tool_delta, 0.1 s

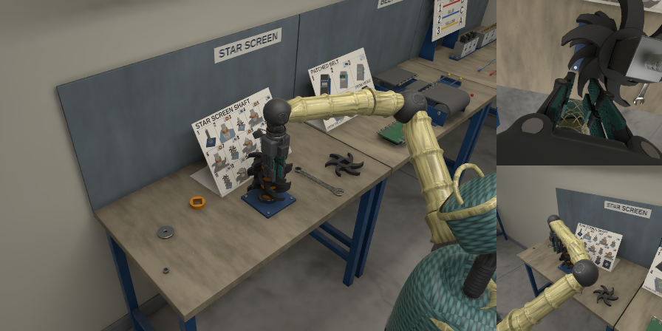R 90 868 1127, -1 100 0, 80 0 60, 26. Base. Camera 1062, 0 60 80, 100 0 0

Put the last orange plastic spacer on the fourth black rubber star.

R498489476500506505500 B500500500
